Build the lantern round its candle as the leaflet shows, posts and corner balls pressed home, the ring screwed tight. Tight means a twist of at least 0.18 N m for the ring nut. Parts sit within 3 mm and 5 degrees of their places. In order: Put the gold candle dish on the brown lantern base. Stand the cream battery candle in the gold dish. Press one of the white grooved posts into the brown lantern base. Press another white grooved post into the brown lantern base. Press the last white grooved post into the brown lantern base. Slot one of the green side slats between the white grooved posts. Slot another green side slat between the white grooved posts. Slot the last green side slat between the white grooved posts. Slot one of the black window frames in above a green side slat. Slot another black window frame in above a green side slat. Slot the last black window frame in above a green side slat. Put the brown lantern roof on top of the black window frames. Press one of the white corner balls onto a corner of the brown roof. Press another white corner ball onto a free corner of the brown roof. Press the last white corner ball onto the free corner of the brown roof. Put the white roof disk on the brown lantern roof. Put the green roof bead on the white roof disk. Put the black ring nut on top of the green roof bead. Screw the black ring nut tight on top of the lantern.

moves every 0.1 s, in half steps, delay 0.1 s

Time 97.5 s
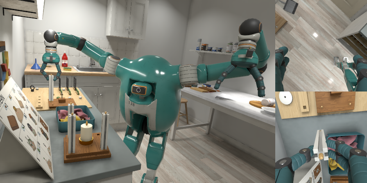C514 R381558512500600501591500541018t500482645i512517646m488518646e396508584 L594531416488595473408500539126t500575645i512426647m488426647e646511480

R582498420500502498500t500516493i500488495m500486495
R584500422
R585500426500502498500
R585500426500502498500
R585500428500502498500
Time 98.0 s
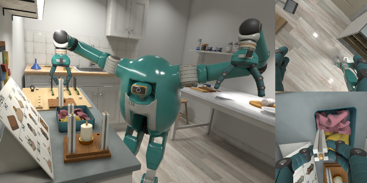C514 R404558491501600501592499540018t500482645i512517646m488518646e387510562 L594531416488595473408500539126t500575645i512426647m488426647e646511480

R587500427e487504395
R588500429500502498500e497498393
R590498431
R590500433500502498500
R591502435
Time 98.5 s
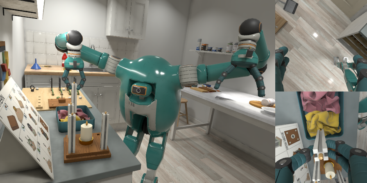C514 R428558471501600501592498538018t500482645i512517646m488518646e386510532 L594531416488595473408500539126t500575645i512426647m488426647e645511480

R593504436498502500500
R592506439498502500500
R590510441500502498500
R585512446500502498500e550496414
R573516457
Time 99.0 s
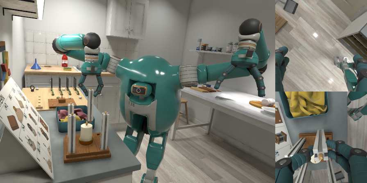C514 R453561455502600502593498536018t500482645i512517646m488518646e397510504 L594531416488595473408500539126t500575645i512426647m488426647e645511480

R553522469t500518493m500485495
R529526482t500516493i500488496m500486495
R511522492
R502514500
R500508502
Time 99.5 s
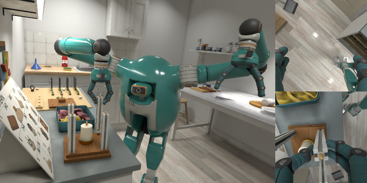C514 R461566450502600501593498536018t500482645i512517646m488518646e402513496 L594531416488595473408500539126t500575645i512426647m488426647e645511480

hold
hold
hold
R500500500500504500500
R500502500498510500500
R500506500498510500500
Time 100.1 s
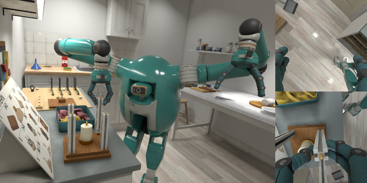C514 R461566450502600501594498534018t500482645i512517646m488518646e402513496 L594531416488595473408500539126t500575645i512426647m488426647e645511480

R500508500
R500510500
R500510500
R500510502
R500510502
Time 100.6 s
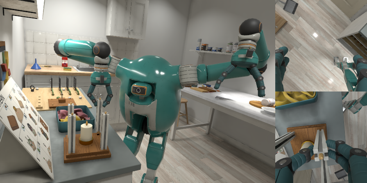C514 R461569450502600500595498531018t500482645i512517646m488518646e401514496 L594531416488595473408500539126t500575645i512426647m488426647e645511480

R500510500
R500510500
R500510500
R500510500
R500510500
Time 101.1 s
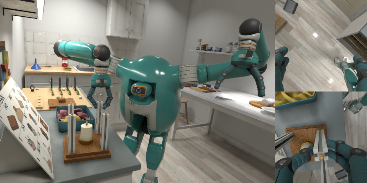C514 R461572450502600500595498531018t500482645i512517646m488518646e401515496 L594531416488595473408500539126t500575645i512426647m488426647e645511480

R500512500
R500512500
R500510500
R500512498t500518493i500486495m500483494
R500516500t500520492i500484494m500482493
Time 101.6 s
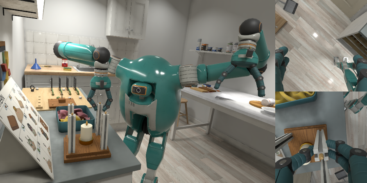C514 R461574450502600499595498531017t500483645i512517646m488518646e401516496 L594531416488595473408500539126t500575645i512426647m488426647e645511480

R500500500t500522490i500482493m500480492
hold
Ri500483493
hold
hold
hold
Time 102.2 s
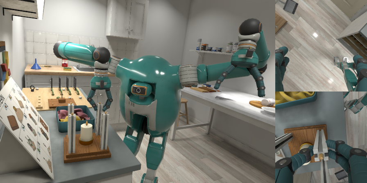C514 R461574450502600500595498531017t500483645i512516646m488517646e401516496 L594531416488595473408500539126t500575645i512426647m488426647e645511480

R500498500t500521491i500484494m500482493
R500496500m500481492
Rt500520491i500485494m500482493
Rt500517493i500487495m500485494
Rt500519492i500485495m500483493
Rt500522490i500484493m500481492
Rt500523489i500483493m500480491
hold
Rt500517493i500487495m500485494
R500496500t500506498i500495499m500495499
R500494500t500499500i500501500m500501500
Rt500498500i500502500m500502500
R500492500t500497500i500503500m500503500
R500486500t500496500i500504500m500504500
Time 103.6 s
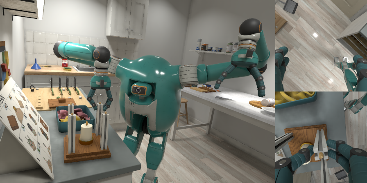C514 R461573450502600500595498531022t500480645i512519647m488520647e401516496 L594531416488595473408500539126t500575645i512426647m488426647e645511480

R498476500t500490500i500510500m500509500
R496456503
R489440506t500494500
R461448518500498502500
R431470532500496502500
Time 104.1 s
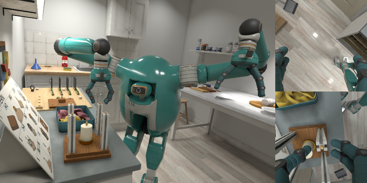C514 R459562451502600500595499531041t500470646i512528647m488528647e400510500 L594531416488595473408500539126t500575645i512426647m488426647e645511480

R409492543500494500500
R400508551500494500500
R399518555500494500500
R401520557500494500500
R402520561502494502500e470502612
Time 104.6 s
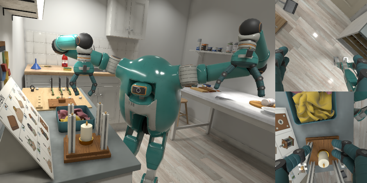C514 R433562464502600499593499536042t500470646i512529647m488529647e386513526 L594531416488595473408500539126t500575645i512426647m488426647e645511480

R403522565502494502500e482496612
R404522568500494502500
R406522572500492500500
R409522574500492500500
R411522573500494502500
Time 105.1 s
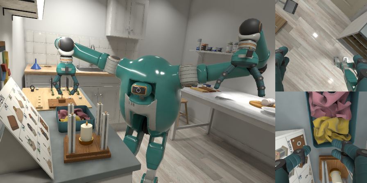C514 R407568483502600499591499542042t500470646i512529647m488529647e385512558 L594531416488595473408500539126t500575645i512426647m488426647e646511480

R413522575500494502500
R416522578500492502500
R419520582500492502500
R421520583500494500500
R423520585500494500500e535490562
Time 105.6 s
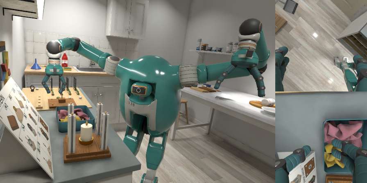C514 R384574504501600499588500548042t500470646i512529647m488529647e394507580 L594531416488595473408500539126t500575645i512426647m488426647e646511480

R428520588500492502500e534494556
R431520592500492502500e535492550
R432520595502494502500e533492542
R436520597500494502500
R438522596500492500500
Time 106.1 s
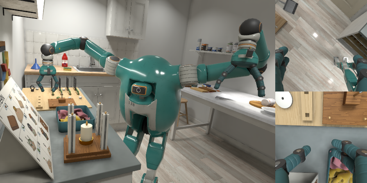C514 R364580530501600500585500553042t500470646i512529647m488529647e403505593 L594531416488595473408500539126t500575645i512426647m488426647e645511480

R440520598500492500500
R441520600500492502500
R445522603500494502500e514508520
R448524604502494502500e510512518
R454522605500492502500e507510513
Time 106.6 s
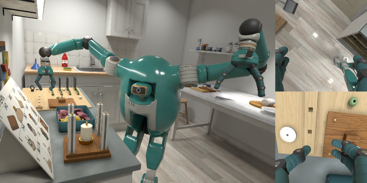C514 R349586557501600500581500559042t500470646i512529647m488529647e408506598 L594531416488595473408500539126t500575645i512426647m488426647e645511480

R456522607500492502500e504510509
R459522610502494502500e499516506
R461520610500494500500e495520505
R466522607500494500500e490522502
R470522602502494502500e487524498
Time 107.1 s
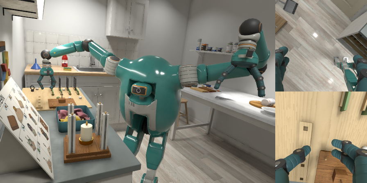C514 R337591587501600499577500564042t500470646i512529647m488529647e407511600 L594531416488595473408500539126t500575645i512426647m488426647e646511480

R476518584502494502500e487524496
R483512567500496502500e489524498
R489508545
R493506526502498500500
R496502513
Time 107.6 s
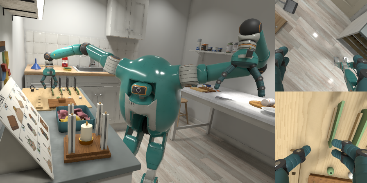C514 R332595606500600499575500567042t500470646i512529647m488529647e404516599 L594531416488595473408500539126t500575645i512426647m488426647e645511480

hold
hold
hold
B500502496
B501508486
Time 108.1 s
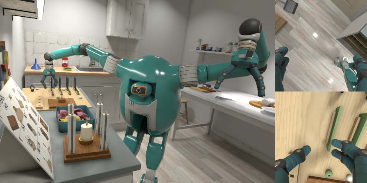C514 R333596608500600500575500566042t500470646i512529647m488529647e404516599 L593531416488595473408500540126t500575645i512426647m488426647e646511480

B501516473
B502523460
B503528452
B503530448
B503529449
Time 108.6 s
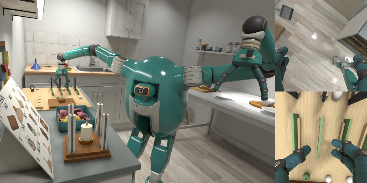C514 R357595629500600500584500555042t500470646i512529647m488529647e426516610 L586531400484595475415500553126t500575645i512426647m488426647e647511455

B503526454
B502520464
B501513477
hold
R496504503500500500500
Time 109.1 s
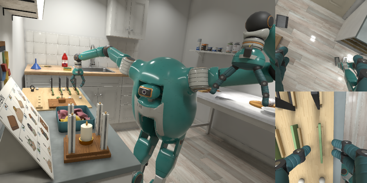C514 R377595642500600500589500545042t500470646i512529647m488529647e443516616 L578531388481596477422500562126t500575645i512426647m488426647e645511437

hold
hold
hold
hold
hold
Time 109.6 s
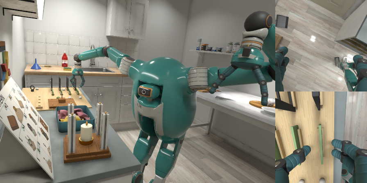C514 R376595642500600500589500545042t500470646i512529647m488529647e443516616 L578531389481595477422500562126t500575645i512426647m488426647e645511437

hold
R500506498
R500510498
R500512498
R500512498
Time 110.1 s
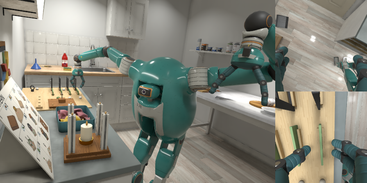C514 R376597642500600500589500545042t500470646i512529647m488529647e442517615 L578531389481595477422500562126t500575645i512426647m488426647e645511437

R500508500
hold
hold
hold
R500506500t500505500i500495500m500495500
R498514500
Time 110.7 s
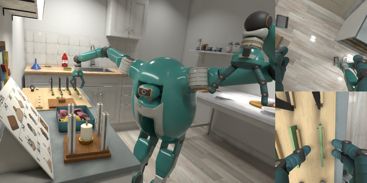C514 R376599642500600500589500545040t500471646i512528647m488528647e442518615 L578531389481595477422500562126t500575645i512426647m488426647e645511437

R498524498498500500500t500505500i500495500m500495500
R500530498t500505500i500495500m500495500
R500526500t500505500i500495500m500495500
R500516500t500503499i500497499m500497499
R500508500t500510497i500492498m500492498
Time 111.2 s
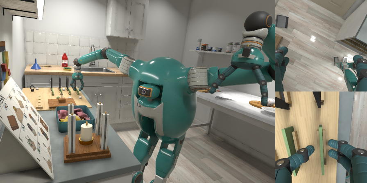C514 R376605642500600499589500545025t500479645i512521647m488521647e440520615 L578531389481595477422500562126t500575645i512426647m488426647e645511437

Rt500503499i500498499m500498499
Rt500507498i500495499m500495499
Rt500496502i500502501m500502501
Rt500500502i500499501m500499501
Rt500501502i500498501m500498501
Rt500504501i500496501m500496501
Rt500505500i500496500m500496500
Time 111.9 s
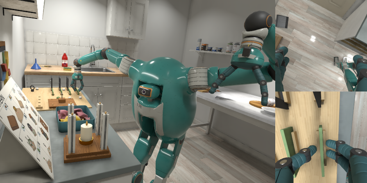C514 R376605642500600499589500545015t500484646i512516646m488516646e440521615 L578531389481595477422500562126t500575645i512426647m488426647e645511437

Rt500506500i500495500m500495500
Rt500506500i500495500m500495500
Rt500505500i500495500m500495500
Ri500495500m500495500
Rt500505497i500497498m500497498
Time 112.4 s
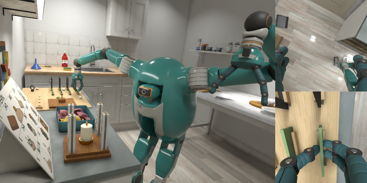C514 R376605642500600499589500545003t500490646i512511647m488511647e440521615 L578531389481595477422500562126t500575645i512426647m488426647e645511437

Rt500513494i500491496m500491496
Rt500520489i500486493m500486493
Rt500521488i500484492m500484492
Rm500483492
hold
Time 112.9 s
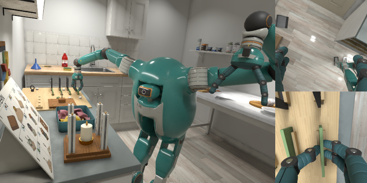C514 R376605642500600499589500545000t500493645i512510646m488510646e440521615 L578531389481595477422500562126t500575645i512426647m488426647e645511437

R500498500i500484493
R500490500
R500478498
R500462488500498500500
R499452474500494500500
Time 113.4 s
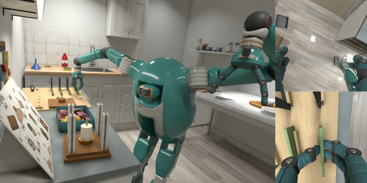C514 R375601641500600499589501545000t500493645i512510646m488510646e442518615 L578531389481595477422500562126t500575645i512426647m488426647e645511437

R498454441500490500500
R498462409500486498500e521468504
R499470392502482498500e517476503
R499474386500480500500
R503476385500478500500
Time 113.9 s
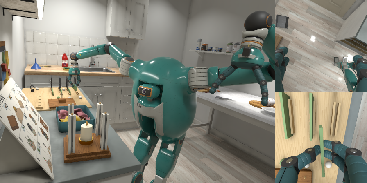C514 R375590617500600500582500558000t500493645i512510646m488510646e446509616 L578531389481595477422500562126t500575645i512426647m488426647e645511437

R505478385500478500500
R509478384500478500500
R514476385500480498500e490498492
R516476387498480498500e486504491
R517476384498478500500e479502486
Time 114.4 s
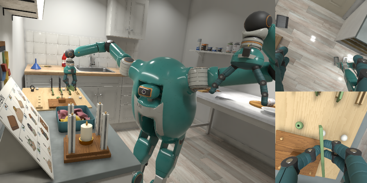C514 R378584585500600501568500573000t500493645i512510646m488510646e445507613 L578531389481595477422500562126t500575645i512426647m488426647e645511437

R520476386500478500500e472500483
R522476385500478498500e465504478
R526478387500478498500t500519490i500483492
R530478386500478500500
R535476389500478500500
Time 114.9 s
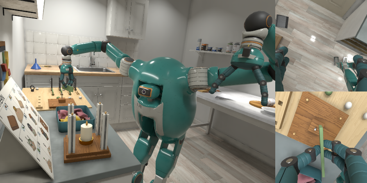C514 R385577551499600502550499587000t500493645i512510646m488510646e435508607 L578531389481595477422500562126t500575645i512426647m488426647e645511437

R537478390500478498500
R539478390500478498500
R541478392500478500500
R544478393500478500500
R548478394500478498500
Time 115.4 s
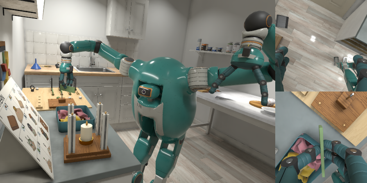C514 R395571524499600502532498595000t500493645i512510646m488510646e422510593 L578531389481595477422500562126t500575645i512426647m488426647e645511437

R552476396500478498500
R556476395500476500500e456506415
R559476398500476500500e463498408
R562474402500478500500e468500400
R564476403500480498500e474500399
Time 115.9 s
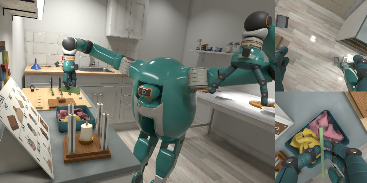C514 R413564493499600503509498600000t500493645i512510646m488510646e410511569 L578531389481595477422500562126t500575645i512426647m488426647e645511437

R566480405502478498500e483498393
R569478408500478500500e492494391
R571476408500478500500e501492392
R574478410500478498500e509492392
R576478411500480498500e519490392
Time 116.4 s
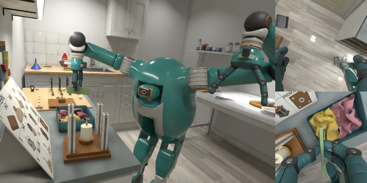C514 R430558470499600503490497599000t500493645i512510646m488510646e409510539 L578531389481595477422500562126t500575645i512426647m488426647e645511437

R581478414500480500500e528488394
R581482416500480500500e536490395
R582488420500480500500e541492402
R579496427500480498500e545494411
R567498439500484498500
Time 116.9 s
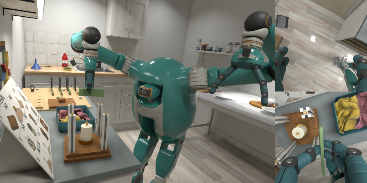C514 R452554448499600504472496596000t500493645i512510646m488510646e419507511 L578531389481595477422500562126t500575645i512426647m488426647e645511437

R553498450498486500500
R536502466498492500500
R521502482500496498500
R509500492
R502500498498498500500
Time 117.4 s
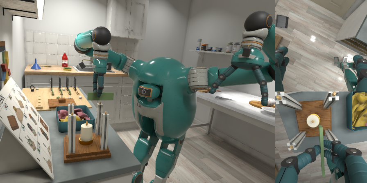C514 R461554439499600504465496594000t500493645i512510646m488510646e425507501 L578531389481595477422500562126t500575645i512426647m488426647e645511437

R500498500
hold
hold
hold
B504501500
B515505501
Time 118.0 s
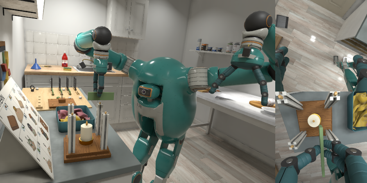C514 R461554439499600503464497593000t500493645i512510646m488510646e425507501 L578531389481595477422500562126t500575645i512426647m488426647e645511437

B528510503
B535512503
B530510502
R500500500502500500500 B516505501
hold
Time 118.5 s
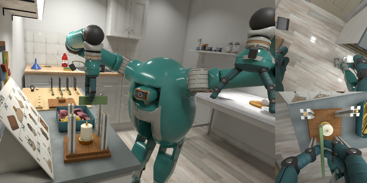C514 R456555422499600505464495593000t500493645i512510646m488510646e420507486 L573532373482596477421499562126t500575645i512426647m488426647e640511423

R505494515
hold
Rt500518491m500483492
hold
hold
